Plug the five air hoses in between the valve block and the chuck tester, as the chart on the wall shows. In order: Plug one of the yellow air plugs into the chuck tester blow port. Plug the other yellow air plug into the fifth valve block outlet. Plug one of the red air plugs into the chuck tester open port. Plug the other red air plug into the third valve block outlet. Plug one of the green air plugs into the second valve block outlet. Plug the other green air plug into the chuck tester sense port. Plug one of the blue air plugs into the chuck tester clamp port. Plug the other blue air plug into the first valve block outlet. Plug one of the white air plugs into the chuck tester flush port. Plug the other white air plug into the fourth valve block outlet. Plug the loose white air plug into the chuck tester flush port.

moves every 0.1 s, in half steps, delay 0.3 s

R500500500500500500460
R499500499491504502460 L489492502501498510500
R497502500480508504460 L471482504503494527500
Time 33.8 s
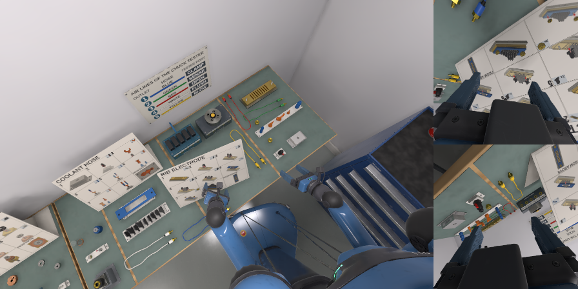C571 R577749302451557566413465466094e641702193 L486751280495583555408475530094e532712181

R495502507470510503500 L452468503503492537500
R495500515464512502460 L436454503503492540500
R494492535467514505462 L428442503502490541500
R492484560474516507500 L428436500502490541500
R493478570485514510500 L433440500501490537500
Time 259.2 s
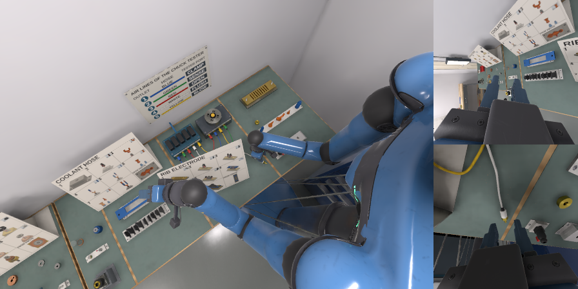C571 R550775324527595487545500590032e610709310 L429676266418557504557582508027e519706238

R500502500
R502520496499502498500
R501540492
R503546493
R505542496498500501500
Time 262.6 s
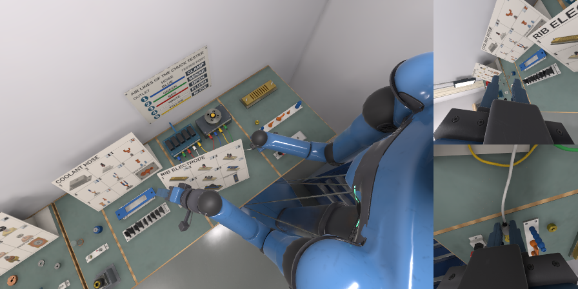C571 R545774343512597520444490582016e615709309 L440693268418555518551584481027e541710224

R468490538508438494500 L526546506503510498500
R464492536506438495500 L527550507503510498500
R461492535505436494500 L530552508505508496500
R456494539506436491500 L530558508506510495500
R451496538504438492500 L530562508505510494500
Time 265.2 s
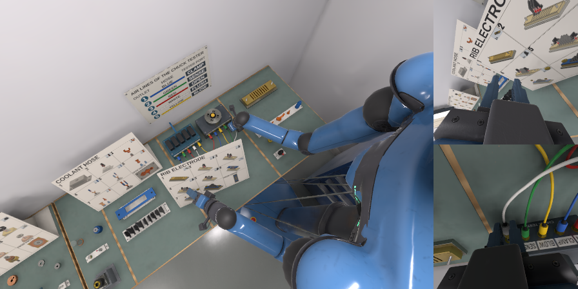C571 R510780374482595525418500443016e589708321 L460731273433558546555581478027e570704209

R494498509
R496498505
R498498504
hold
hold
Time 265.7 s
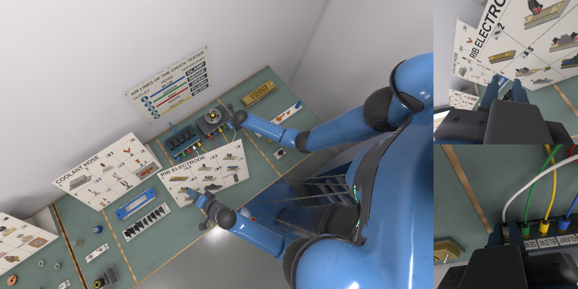C571 R509780376483595525418501442016e586708322 L460731273433558546555581478027e570704209

R494498509
R491498514
R487498517
R487498517
R487498519
R487500519
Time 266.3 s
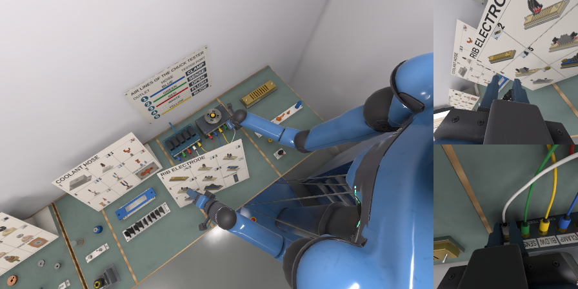C571 R508780377484596525418501442016e585707323 L460731273433558546555581478027e570704209

L496502505500500500500
R491498514
hold
hold
R495498506
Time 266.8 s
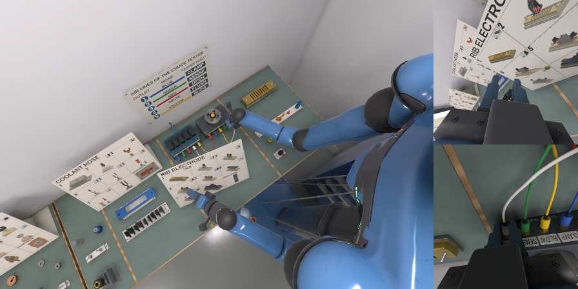C571 R507780378484596524418501442016e583707325 L460731273432557546554581479027e570704209

R498498501
R500498497
R502498496
R502498496
hold
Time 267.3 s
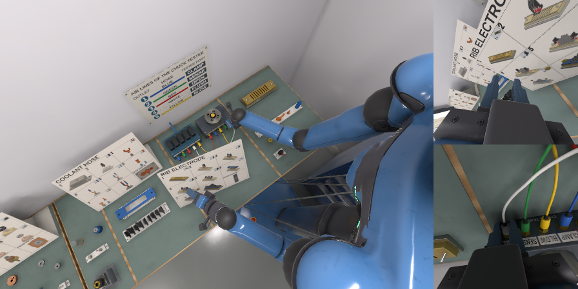C571 R507780378484596525418501442016e584707324 L460731273433558546554581479027e570704209

hold
hold
R500498497
R500498500498500501511
hold
R500498500500500500500
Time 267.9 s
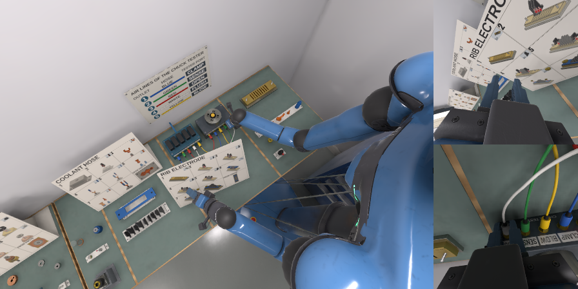C571 R507780378483595525418501443016e585707324 L460731274433558546554581479027e570704209

hold
hold
hold
hold
hold
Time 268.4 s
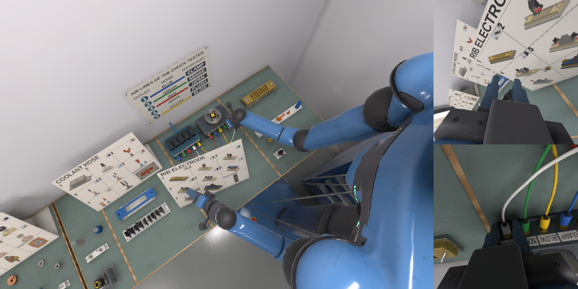C571 R507780378483595525418500443027e584707324 L460731273433558546554581479027e570704209

R505470496
R515438497505502504500
R541426510523506511500
R571426523538512519500
R589426532548514525500
R596426537548514525500
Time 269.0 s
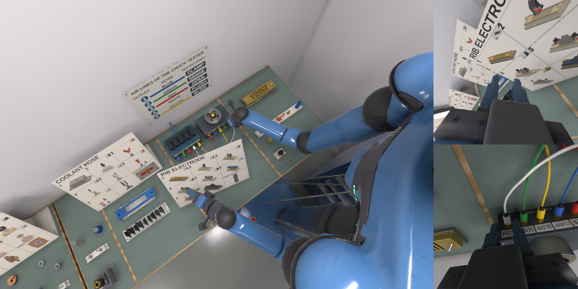C571 R510771379481594529417500444027e588708322 L459732274433558546555581479027e570704209

R596426534541512520500
R594428531533512515500
R589436527520510510500
R581446523511506505500
R566458519510506503500
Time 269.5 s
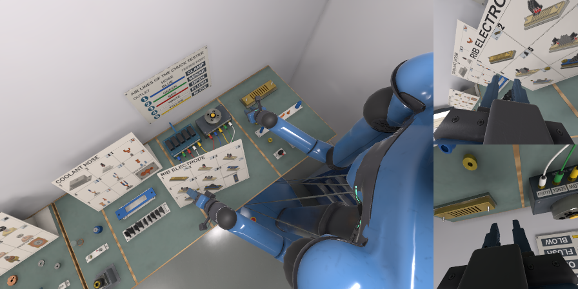C571 R534751387469570565411503455027e615709304 L460731273432557546554581479027e570704209

R547470513512506503500
R526482509511504502500
hold
R500500500500502500500
hold
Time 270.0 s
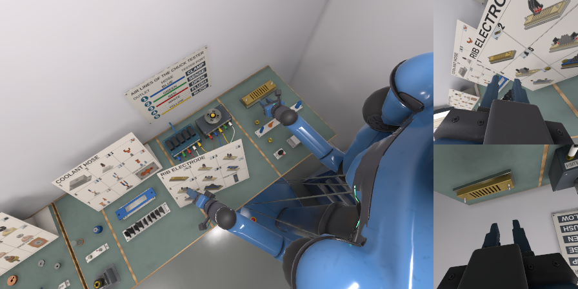C571 R552739393470560574408503460027e623705291 L460731273433557546554581479027e570704209

hold
hold
hold
hold
hold
hold
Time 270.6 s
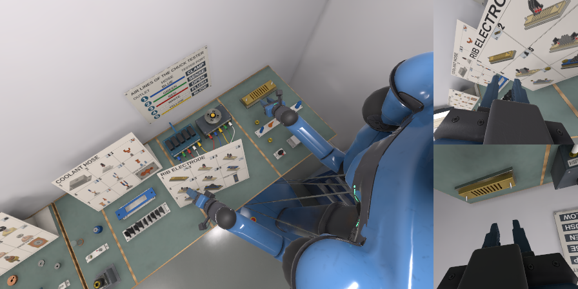C571 R552739393470560575408503461027e624705290 L460731274433558546554581479027e570704209

hold
hold
hold
hold
hold
